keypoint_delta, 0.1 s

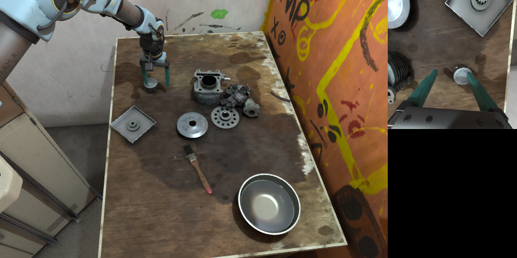R -123 761 722, 0 100 0, -99 0 16, 74. Camera 822, 2 83 55, 100 -3 0

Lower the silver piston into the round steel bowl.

R486511507
